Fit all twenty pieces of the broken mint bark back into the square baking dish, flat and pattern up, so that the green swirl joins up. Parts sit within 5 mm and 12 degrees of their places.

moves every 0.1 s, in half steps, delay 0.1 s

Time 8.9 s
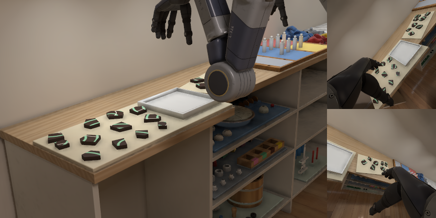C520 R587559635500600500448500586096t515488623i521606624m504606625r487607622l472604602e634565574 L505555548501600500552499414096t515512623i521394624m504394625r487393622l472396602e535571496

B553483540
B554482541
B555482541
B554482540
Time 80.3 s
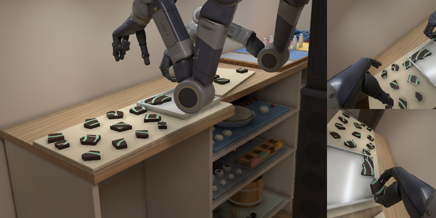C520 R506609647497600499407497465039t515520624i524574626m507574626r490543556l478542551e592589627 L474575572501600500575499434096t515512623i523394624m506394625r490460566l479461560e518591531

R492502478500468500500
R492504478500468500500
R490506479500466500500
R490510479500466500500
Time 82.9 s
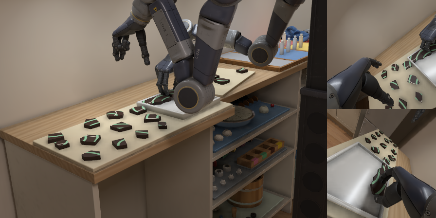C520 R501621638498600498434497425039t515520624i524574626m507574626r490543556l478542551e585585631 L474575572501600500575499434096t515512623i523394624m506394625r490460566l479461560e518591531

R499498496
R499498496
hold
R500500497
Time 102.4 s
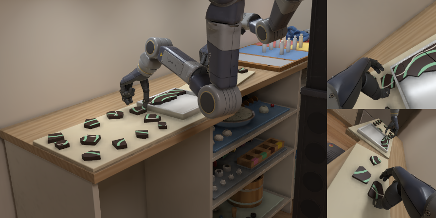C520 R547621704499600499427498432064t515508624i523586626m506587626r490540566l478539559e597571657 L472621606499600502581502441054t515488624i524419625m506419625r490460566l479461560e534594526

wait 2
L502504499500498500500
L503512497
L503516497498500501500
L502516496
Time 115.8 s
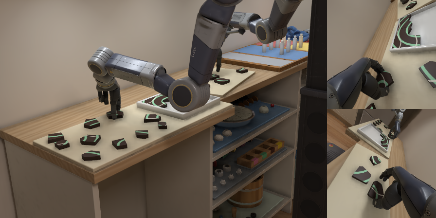C520 R547621704499600499427498432064t515508624i523586626m506587626r490540566l478539559e597571657 L454626597501600501503501400044t515483624i524425625m507424625r490460564l479461558e514590529

Lr500500497l501499497
Lt500492499
Lt500491499r500500497l500500498
Lr500500497l500500498
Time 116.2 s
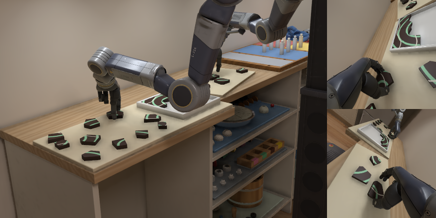C520 R547621704499600499427498432064t515508624i523586626m506587626r490540566l478539559e597571657 L454626597501600501503501400043t515483625i524425626m507424625r490460560l480461555e514590529

hold
hold
L502494499r500499498l500499498
L502488499
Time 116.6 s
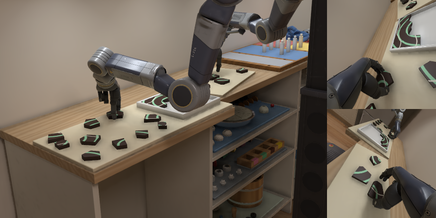C520 R547621704499600499427498432064t515508624i523586626m506587626r490540566l478539559e597571657 L454626597501600501503501400043t515483625i524425626m507424625r490460558l479460553e514590529

L502478499
L504468499500496500500r499499499l500499499
L511460504502486499500
L519458507502476499500
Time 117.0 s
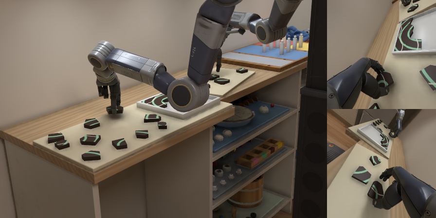C520 R547621704499600499427499432064t515508624i523586626m506587626r490540566l478539559e597571657 L455619597501600502508502400043t515483625i524425626m507424625r490459556l479459551e515590529

L525466508500472500500t501491499r500498499l500499500
L526476509500470500500
L525484511500468500500
L525488511500468500500
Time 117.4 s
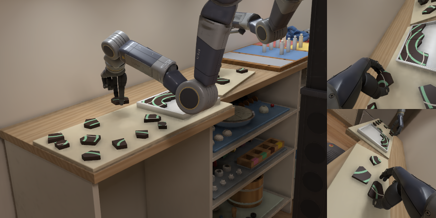C520 R547621704499600499427498432064t515508624i523586626m506587626r490540566l478539559e597571657 L460614600501600502531502405043t515483625i524425626m507424625r490457556l478458551e521592529

L526492509500468500500
L528492508500468500500
L526492509500468500500
L526494509500468500500
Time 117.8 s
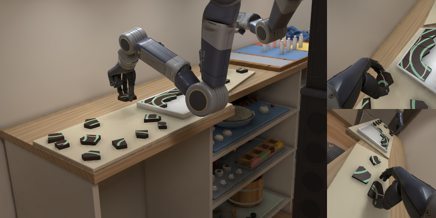C520 R547621704499600499427498432064t515508624i523586626m506587626r490540566l478539559e597571657 L466612602500600502553502415043t515483625i524425626m507424625r490457556l478458551e527593528

L526496509500468500500
L526496509500468500500
L526496509500468500500
L526496509500468500500
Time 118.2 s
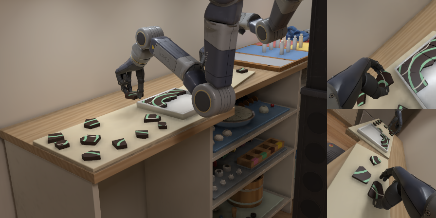C520 R547621704499600499427498432064t515508624i523586626m506587626r490540566l478539559e597571657 L472611605500600502572502431043t515483625i524425626m507424625r490457556l478458551e531594528

L525498508500468500500
L523498509500468500500
L525498511500468500500
L526496509500468500500
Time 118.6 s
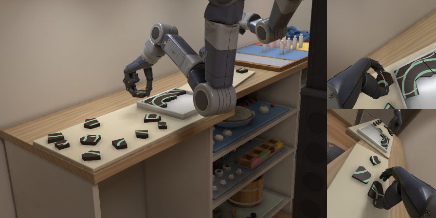C520 R547621704499600499427498432064t515508624i523586626m506587626r490540566l478539559e597571657 L477611607499600502587502451043t515483625i524425626m507424625r490457556l478458551e531594529

L525496508500468500500
L525496508500468500500
L525498508500468500500
L525498508500468500500
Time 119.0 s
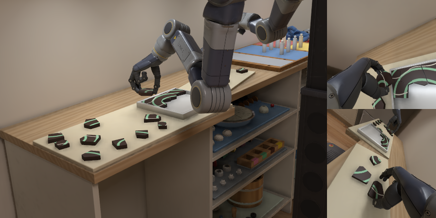C520 R547621704499600499427498432064t515508624i523586626m506587626r490540566l478539559e597571657 L482610610498600502596502474043t515483625i524425626m507424625r490457556l478458551e528593533

L526500509500468500500
L526500509500468500500
L525498511499468498500
L525498511499468498500
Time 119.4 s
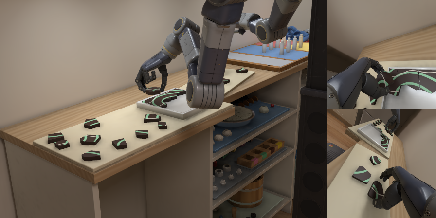C520 R547621704499600499427498432064t515508624i523586626m506587626r490540566l478539559e597571657 L488611612498600501600502498043t515483625i524425626m507424625r490457556l478458551e524591540

L525500508500468500500e480488538
L525500508500468500500
L523500509502468499500
L523502509502468499500e518490540
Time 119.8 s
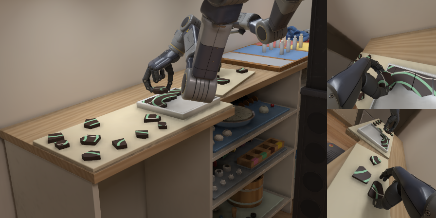C520 R547621704499600499427498432064t515508624i523586626m506587626r490540566l478539559e597571657 L493611615498600501597502523043t515483625i524425626m507424625r490457556l478458551e522589548

L521504509500470500500e551494541
L522506507500472500500e568496540
L522510507500472500500e564494538
L524518506500470500500e555488537
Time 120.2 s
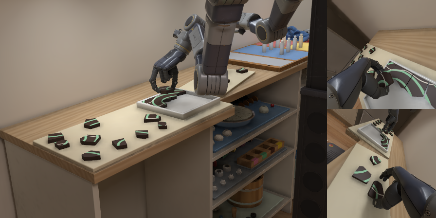C520 R547621704499600499427498432064t515508624i523586626m506587626r490540566l478539559e597571657 L498612617498600500589502545043t515483625i524425626m507424625r490457556l478458551e534588556

L520526504500476500500e540488526
L513532502500486500500
L507528499500492500500
L503516497
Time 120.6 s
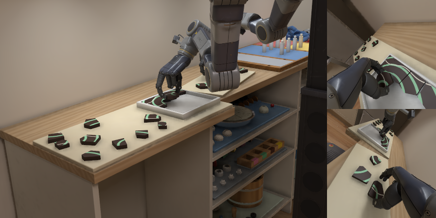C520 R547621704499600499427498432064t515508624i523586626m506587626r490540566l478539559e597571657 L501619618498600500583502556043t515483625i524425626m507425625r490457556l478458551e540586559

L500508497
L500502497
hold
hold
hold
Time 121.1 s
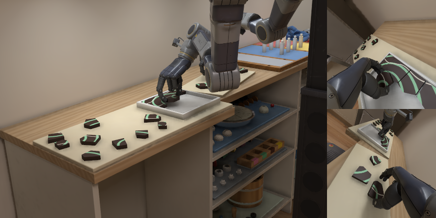C520 R547621704499600499427498432064t515508624i523586626m506587626r490540566l478539559e597571657 L501620618498600500583502556043t515483625i524425626m507425625r490457556l478458551e540587559

L500500497502502499500
L500502494
L500504494500502500500
L499504496
L500504497
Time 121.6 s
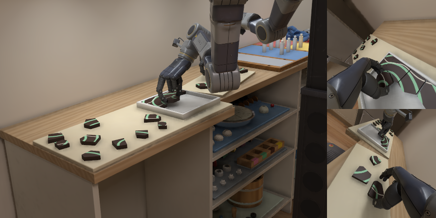C520 R547621704499600499427498432064t515508624i523586626m506587626r490540566l478539559e597571657 L501621618498600500583502555043t515483625i524425626m507425625r490457556l478458551e540587558

L500504497
hold
L499500496
hold
L497500497
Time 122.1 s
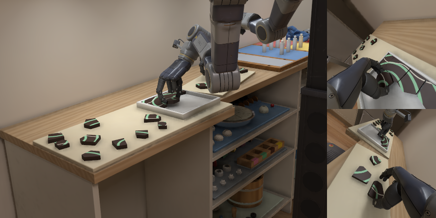C520 R547621704499600499427498432064t515508624i523586626m506587626r490540566l478539559e597571657 L501621618498600500583502555043t515483625i524425626m507425625r490457556l478458551e540587558

L497500497
L497500497
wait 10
L499498496
hold
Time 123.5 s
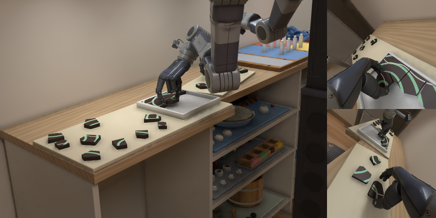C520 R547621704499600499427498432064t515508624i523586626m506587626r490540566l478539559e597571657 L501621618498600500583502555043t515483625i524425626m507425625r490457556l478458551e540587558

Lt501493499i500503499m499503499
Lt500498500i500501500m500501500
Lt500501500i500499500m500499500
Lt500502500i500498500m500498500
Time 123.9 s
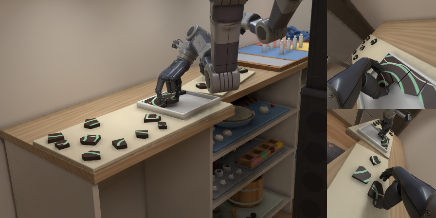C520 R547621704499600499427498432064t515508624i523586626m506587626r490540566l478539559e597571657 L500621618498600500583502555045t515484625i524425626m507424625r490457556l478458551e540587558

Lt500503500i500497500m500496500
Lt500504500i500496500m500496500
Li500494500m500496500r500502504l500502503
Lr500501504l500501503
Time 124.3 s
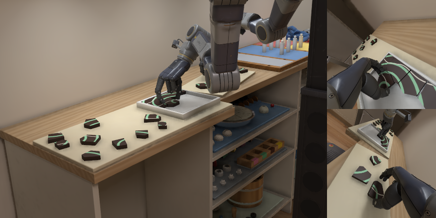C520 R547621704499600499427498432064t515508624i523586626m506587626r490540566l478539559e597571657 L500621618498600500583502555053t515488625i524420626m507419625r490458556l478458551e540587558

Li500498500r500502507l501502506
Ll500501504
Lr500500504l500500503
Lr500500502l500500502
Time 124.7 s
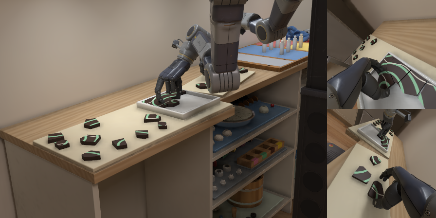C520 R547621704499600499427498432064t515508624i523586626m506587626r490540566l478539559e597571657 L500621618498600500583502555056t515489625i524418626m507418625r490459564l478460557e540587558

Lr500500503l501501502
Lt500499500l501501502
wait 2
L500490497
L497480497
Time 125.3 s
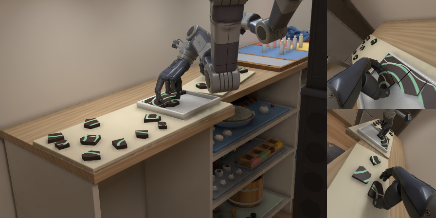C520 R547621704499600499427498432064t515508624i523586626m506587626r490540566l478539559e597571657 L500621618498600500583502555055t515488625i524418626m507418625r490460566l479461559e540587558

L484468487500504500500
L468462478500508500500
L450468466500510500500
L437480457500512500500
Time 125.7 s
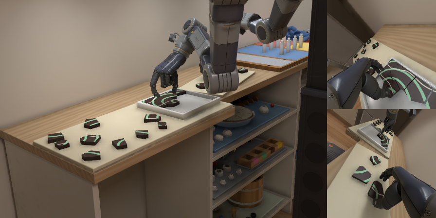C520 R547621704499600499427498432064t515508624i523586626m506587626r490540566l478539559e597571657 L494614614498600500586502551055t515488625i524418626m507418625r490460566l479461559e538588556

L430488452500514500500
L428492449501516502500
L426494450501516502500
L423494453500516500500t500499500i499501500m500501500
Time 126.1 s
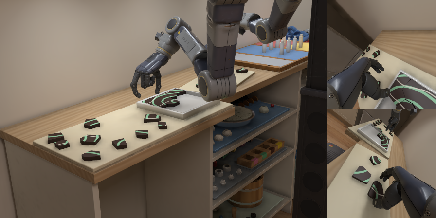C520 R547621704499600499427498432064t515508624i523586626m506587626r490540566l478539559e597571657 L478612604498600501591501540055t515488625i524418626m507418625r490460566l479461559e535591548

L419496451500516500500m500501500
L419498448501516502500m499500500
L423500447501518502500m500499500
L423500447501518502500m500500499
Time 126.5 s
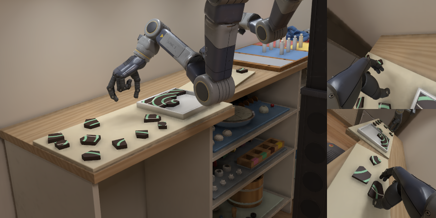C520 R547621704499600499427498432064t515508624i523586626m506587626r490540566l478539559e597571657 L460611593499600501596501528054t515488625i523419626m506419625r490460566l479461559e532592544

L425502449501516502500m500501500
L429506450500514500500
L433512452500514500500
L440520457501514502500
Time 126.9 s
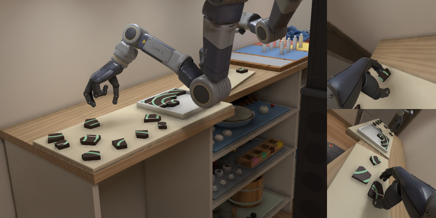C520 R547621704499600499427498432064t515508624i523586626m506587626r490540566l478539559e597571657 L444613582500600501599500516053t515488625i523419626m506419625r490460566l479461559e529591543

L454532468501510502500
L472542479501506502500m500499500
L487536490
L497524497
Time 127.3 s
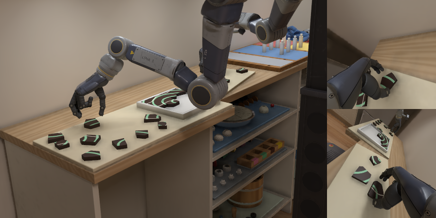C520 R547621704499600499427498432064t515508624i523586626m506587626r490540566l478539559e597571657 L436621578499600502599501511054t515488625i523419626m506419625r490460566l479461559e528592541

hold
L502502499
L502500499
hold
hold
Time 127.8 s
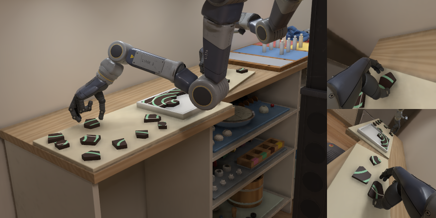C520 R547621704499600499427498432064t515508624i523586626m506587626r490540566l478539559e597571657 L436622578499600502599501511054t515488625i523419626m506419625r490460566l479461559e529592541

hold
L502502499
L504508499500498500500
L506512500
L503514500
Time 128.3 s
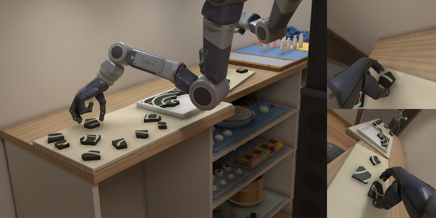C520 R547621704499600499427498432064t515508624i523586626m506587626r490540566l478539559e597571657 L437624578499600501599501512054t515488625i523419626m506419625r490460566l479461559e529592540

L502512499
L502510499
hold
hold
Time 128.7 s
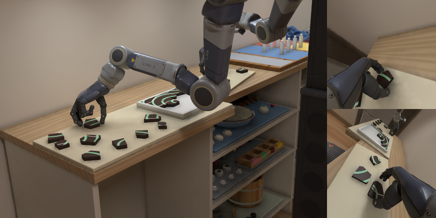C520 R547621704499600499427498432064t515508624i523586626m506587626r490540566l478539559e597571657 L437626578499600501599501512054t515488625i523419626m506419625r490460566l479461559e530592540

Lt500496500i500504500m500504500
Lt500495500i500505500m500505500
Lm500505500
Lt500496500i500506500m500505500
Lt500496500i500506500m500505500
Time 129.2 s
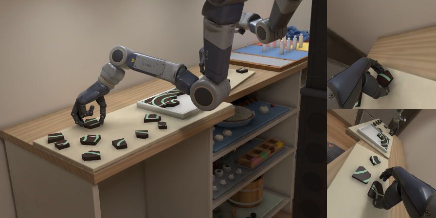C520 R547621704499600499427498432064t515508624i523586626m506587626r490540566l478539559e597571657 L437626578499600501599501512045t515483625i523424626m506424625r490460566l479461559e530592540

Lt500501500i500506500m501500500
Lt500499500i500501500m500501500
Lt500493499i500502499m500503499r500500499l500500499
Lt500489498i500503499m500505499r500500497l500500497
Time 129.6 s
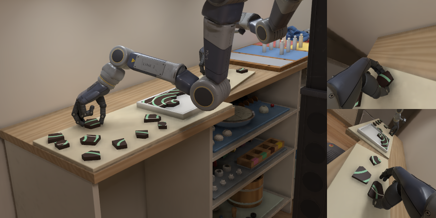C520 R547621704499600499427498432064t515508624i523586626m506587626r490540566l478539559e597571657 L437626578499600501599501512042t515484625i523428626m506425626r490460566l479461559e530592540

Ll501500497
Li500505500m500506499r500500497
Lt501491499i500505499r500500497l501499498
Ll500500498
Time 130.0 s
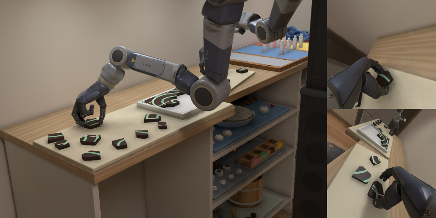C520 R547621704499600499427498432064t515508624i523586626m506587626r490540566l478539559e597571657 L437626578499600501599501512040t515482624i524428626m507426626r490460563l480461556e530592540

Lr500500497l500500498
Lr500500497l500500498
hold
L502492499r500499497l500499498
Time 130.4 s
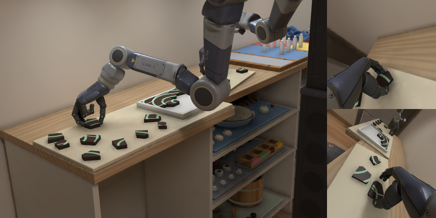C520 R547621704499600499427498432064t515508624i523586626m506587626r490540566l478539559e597571657 L437626578499600501599501512039t515482624i524429625m507426626r490460559l479460554e530592540

L502484499
L507468502
L512456508498504501500r499499499l500499499
L527456519498510501500
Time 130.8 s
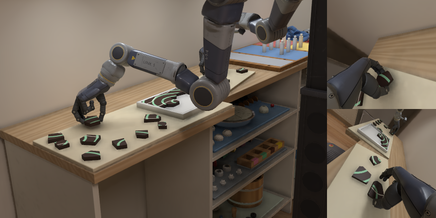C520 R547621704499600499427498432064t515508624i523586626m506587626r490540566l478539559e597571657 L438621579498600501599501512039t515482624i524429625m507426626r490459557l479460552e529592541

L542462530500514500500
L556472539502518499500r500499499
L563480543500520500500
L566486549500522500500
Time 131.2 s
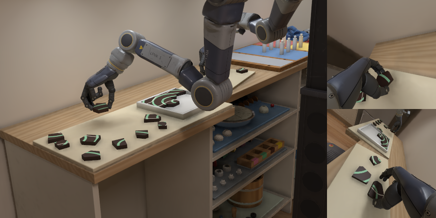C520 R547621704499600499427498432064t515508624i523586626m506587626r490540566l478539559e597571657 L448614586498600501600502500039t515482624i524429625m507426626r490458556l478459551e532593538

L567488554499524498500
L567490554499524498500
L567490554502524499500
L568494552502524499500
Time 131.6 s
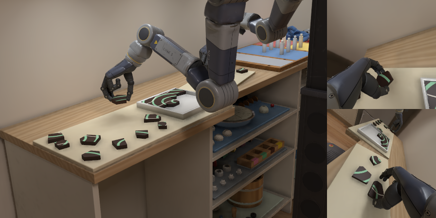C520 R547621704499600499427498432064t515508624i523586626m506587626r490540566l478539559e597571657 L462611598498600501598502482039t515482624i524429625m507426626r490458556l478459551e535593537

L568496552500524500500
L572496554500524500500
L574496556500524500500
L574496556502524499500
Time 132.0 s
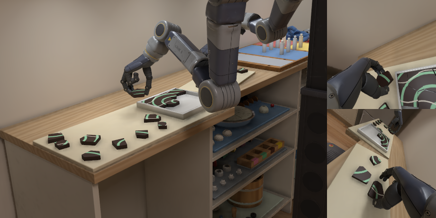C520 R547621704499600499427498432064t515508624i523586626m506587626r490540566l478539559e597571657 L478611611498600501593502464039t515482624i524429625m507426626r490458556l478459551e535593537

L575498554502524499500
L574500553500524500500
L571502553500524500500
L568504552502524499500
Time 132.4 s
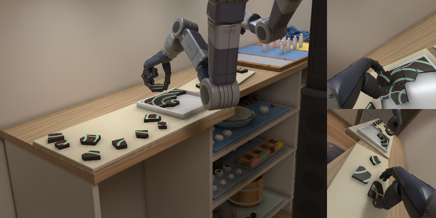C520 R547621704499600499427498432064t515508624i523586626m506587626r490540566l478539559e597571657 L495611623499600501585502447039t515482624i524429625m507426626r490458556l478459551e535593540

L566506549502522499500
L563508546500522500500
L558514540500520500500
L543526529502514499500
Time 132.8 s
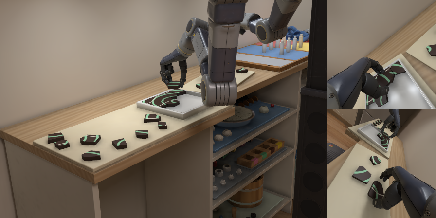C520 R547621704499600499427498432064t515508624i523586626m506587626r490540566l478539559e597571657 L509613634499600501575502433039t515482624i524429625m507426626r490458556l478459551e536592544

L529536515502510499500
L514532504
L504518499
L500506497
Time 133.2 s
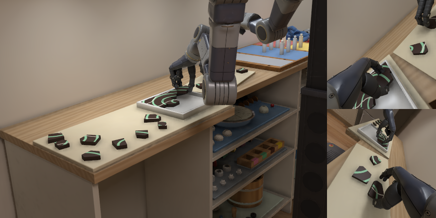C520 R547621704499600499427498432064t515508624i523586626m506587626r490540566l478539559e597571657 L515619638500600502571501429039t515482624i524429625m507426626r490458556l478459551e536592543

L500502497t502490498
hold
hold
hold
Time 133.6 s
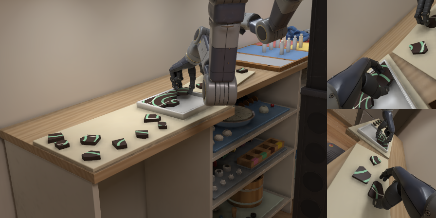C520 R547621704499600499427498432064t515508624i523586626m506587626r490540566l478539559e597571657 L515620638500600502571501429039t517482624i524429625m507426626r490458556l478459551e536592543

hold
L502500499500502500500
L503502500
L502504499t500491499i499504499m500505498
L502504499
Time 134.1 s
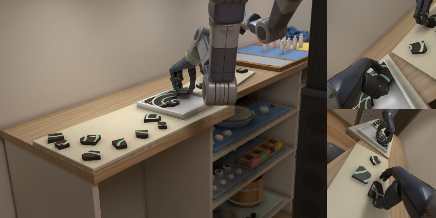C520 R547621704499600499427498432064t515508624i523586626m506587626r490540566l478539559e597571657 L515621638500600502570501429039t517482624i524429625m507426626r490458556l478459551e536592543

hold
L500500497
L500500497
hold
hold
